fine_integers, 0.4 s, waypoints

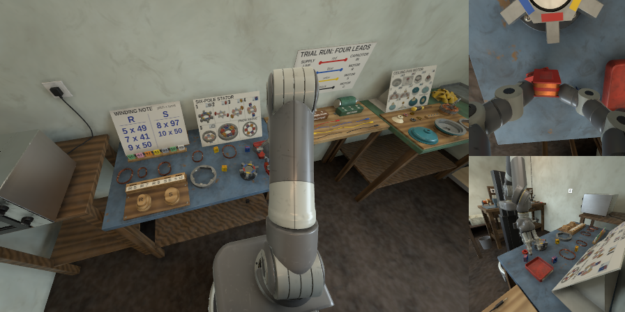R 575 -165 79, 3 0 -100, 100 -6 3, 23, tips 0 -25 175, 30 95 176, 0 21 176, -30 95 176. Base. Camera 16 141 870, 63 -13 -77, -20 -98 0
57483,-16479,7864,22750,21384,365,2341,0,-2527,17470,3034,9547,17610,0,2145,17620,-3035,9547,17610,0,0,0

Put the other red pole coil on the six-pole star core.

58768,-13610,6197,21410,22824,459,868,0,-437,16673,3034,9535,17619,0,-912,16283,-3034,9535,17619,-1,0,-1
